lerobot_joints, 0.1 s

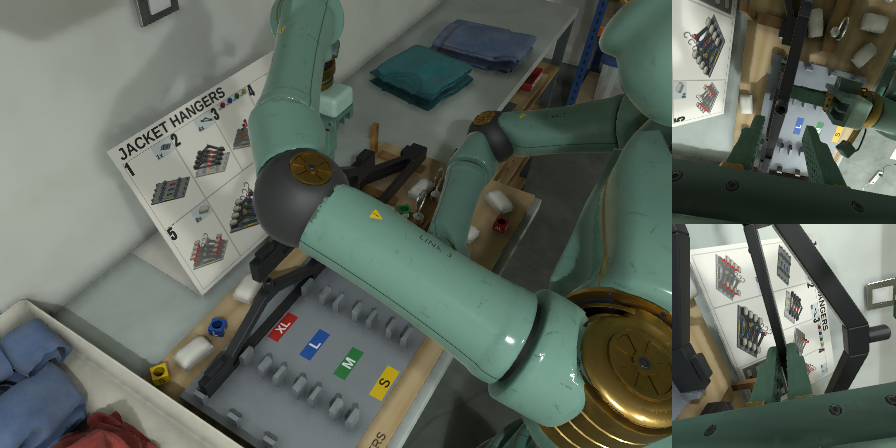R joints 73 11 -102 108 19 -127 53, 527 10 162, 100 0 -6, 6 -1 100, 8. L joints 116 9 -90 70 147 -121 14, 537 23 297, 0 0 -100, -100 -1 0, 42. Torso joints 289. Base. Camera 132 580 807, 40 -60 -69, -84 -54 -1
{"right_j1.pos": 72.5, "right_j2.pos": 11.0, "right_j3.pos": -101.8, "right_j4.pos": 108.5, "right_j5.pos": 19.5, "right_j6.pos": -127.1, "right_j7.pos": 52.8, "right_grip.pos": 7, "left_j1.pos": 115.9, "left_j2.pos": 8.8, "left_j3.pos": -89.9, "left_j4.pos": 69.7, "left_j5.pos": 146.5, "left_j6.pos": -121.4, "left_j7.pos": 14.0, "left_grip.pos": 38, "t1.pos": 289.1, "forward.pos": 0.0, "left.pos": 0.0, "turn_left.pos": 0.0}

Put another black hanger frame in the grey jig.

{"right_j1.pos": 72.2, "right_j2.pos": 9.2, "right_j3.pos": -103.5, "right_j4.pos": 105.9, "right_j5.pos": 16.1, "right_j6.pos": -127.3, "right_j7.pos": 53.9, "right_grip.pos": 0, "left_j1.pos": 115.8, "left_j2.pos": 9.0, "left_j3.pos": -89.8, "left_j4.pos": 69.8, "left_j5.pos": 146.3, "left_j6.pos": -121.3, "left_j7.pos": 13.9, "left_grip.pos": 38, "t1.pos": 289.3, "forward.pos": 0.2, "left.pos": 0.1, "turn_left.pos": 0.0}
